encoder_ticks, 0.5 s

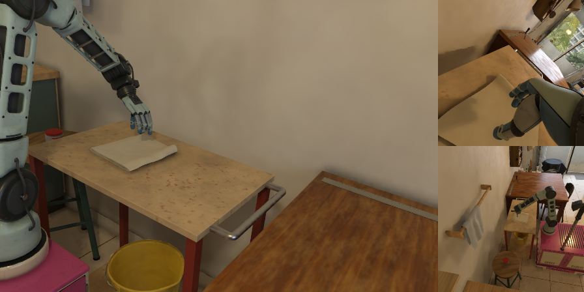R joints -18 9 -6 119 -39 67 122, 727 -80 869, 0 -1 -100, 0 -100 1, 51, tips 13 3 105, 17 77 106, 5 57 99, -10 62 100, -22 68 92. Camera -99 -902 1304, 79 48 -38, 55 -83 10
1848,2145,1981,3402,1599,2811,3441,51,13,3,105,17,77,106,5,57,99,-10,62,100,-22,68,92

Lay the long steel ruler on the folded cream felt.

1848,2145,1981,3402,1599,2811,3441,60,13,-11,103,13,89,104,5,36,63,-9,33,56,-18,33,51
